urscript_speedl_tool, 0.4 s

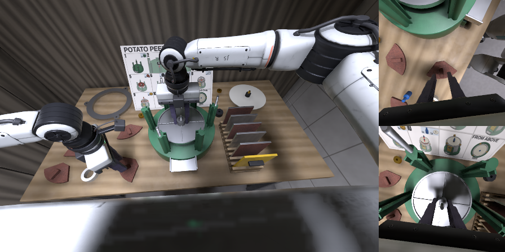R -34 412 306, 0 100 0, 100 0 7, 34. L -253 461 145, 0 100 0, 58 0 -82, 36. Base. Head -3 56. Camera 529, 0 83 56, 100 0 0

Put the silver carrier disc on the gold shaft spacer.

speedl(in_tool([-0.002, 0.000, 0.001, 0.00, 0.00, 0.00]), a=5) # right
rq_move(132) # right
speedl(in_tool([0.000, 0.000, 0.000, 0.00, 0.00, 0.00]), a=5) # left
rq_move(184) # left
set_base([0.000, 0.000, 0.000])
set_head([0.00, 0.00])
